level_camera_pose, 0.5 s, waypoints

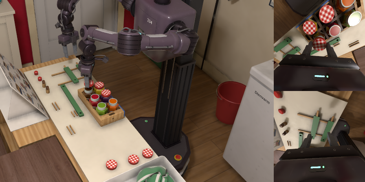R -291 1142 1666, 10 98 -15, 62 6 78, 55. L -167 1137 1416, 1 100 0, -12 0 -99, 48. Base. Camera 1280, 4 64 77, 100 -7 0
R427785666510598485562506578055 L458784604501600500488500401048 B500500500

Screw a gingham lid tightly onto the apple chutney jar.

L458788604501600500493500400038
